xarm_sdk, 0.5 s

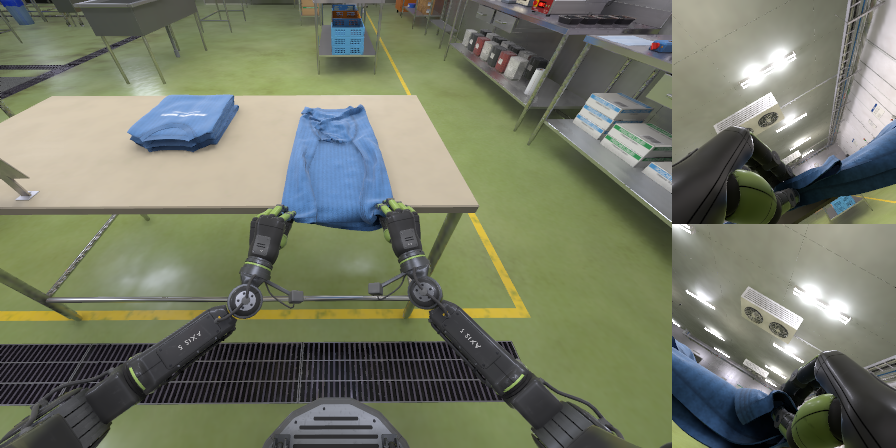R 564 -116 805, 91 24 -35, 33 9 94, 0, tips 17 46 121, 20 61 126, 3 59 125, -12 49 120, -28 54 109. L 545 115 806, 91 -24 -34, -33 9 -94, 1, tips 16 -40 124, 22 -56 127, 3 -55 127, -13 -48 122, -27 -49 109. Base. Head 0 47. Camera 101 0 1261, 68 0 -73, 0 -100 0
right.set_servo_cartesian([563.7, -115.9, 804.6, 110.3, 0.2, 105.0])
right.set_gripper_position(0)
right.move_thumb(16.7, 46.2, 120.7)
right.move_index(19.9, 60.7, 126.1)
right.move_middle(3.5, 58.8, 125.3)
right.move_ring(-11.6, 49.3, 120.2)
right.move_little(-27.7, 54.0, 109.2)
left.set_servo_cartesian([545.3, 114.8, 806.5, -110.1, 0.0, -104.7])
left.set_gripper_position(7)
left.move_thumb(16.1, -39.6, 124.4)
left.move_index(21.6, -55.9, 127.1)
left.move_middle(3.3, -54.9, 126.5)
left.move_ring(-12.5, -47.6, 122.0)
left.move_little(-27.2, -48.8, 109.2)
base.move(0.0, 0.0, 0.0)
head.move(-0.1, 47.0)

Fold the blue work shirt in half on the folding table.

right.set_servo_cartesian([560.7, -114.4, 805.9, 107.6, 0.2, 105.0])
right.move_thumb(18.8, 67.0, 110.7)
right.move_index(19.5, 39.1, 117.6)
right.move_middle(4.5, 48.9, 121.4)
right.move_ring(-11.5, 48.9, 120.0)
right.move_little(-27.6, 53.9, 109.2)
left.set_servo_cartesian([537.4, 114.0, 808.1, -107.5, -0.1, -105.0])
left.set_gripper_position(0)
left.move_thumb(19.8, -71.5, 108.2)
left.move_index(19.5, -32.7, 117.6)
left.move_middle(4.6, -42.7, 120.5)
left.move_ring(-12.4, -47.3, 121.7)
left.move_little(-27.1, -48.8, 109.2)
base.move(0.1, 0.0, 0.0)
